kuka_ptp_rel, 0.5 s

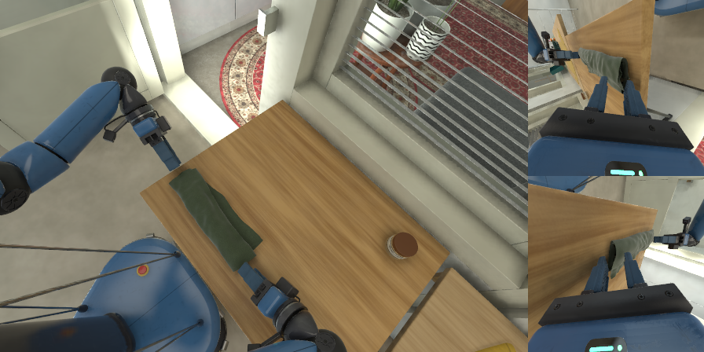R joints 27 -7 96 52 -111 -34, 357 -170 38, 0 82 -57, -29 54 79, 31. L joints 25 -5 96 53 -111 -31, 374 168 47, 0 -82 -57, 29 55 -79, 31. Torso joints 688. Base. Camera 293 -200 679, 35 27 -90, 76 -65 9

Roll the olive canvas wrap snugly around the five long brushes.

R: PTP_REL {A1 -0.49, A2 -0.07, A3 -2.15, A4 1.31, A5 1.00, A6 14.41}
R: GRIP(23.9)
L: PTP_REL {A1 -1.29, A2 0.04, A3 -1.92, A4 1.79, A5 1.75, A6 15.57}
L: GRIP(24.2)
